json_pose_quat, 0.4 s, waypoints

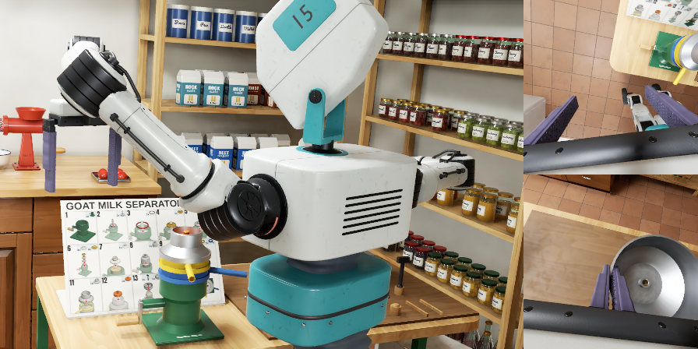R 515 -552 971, 49 -11 -87, -23 -97 0, 6. L 426 310 1208, 0 0 -100, 0 -100 0, 128. Base. Camera -799 1010 1530, 70 -69 -20, -69 -72 8
{"right": {"position": [0.515, -0.552, 0.971], "rotation": [0.030, 0.960, -0.110, 0.257], "gripper": 0.006}, "left": {"position": [0.426, 0.310, 1.208], "rotation": [0.000, -1.000, 0.000, 0.000], "gripper": 0.128}, "base": [0.000, 0.000, 0.000]}

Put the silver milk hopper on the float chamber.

{"right": {"position": [0.502, -0.409, 1.019], "rotation": [0.016, 0.964, -0.063, 0.256], "gripper": 0.000}}
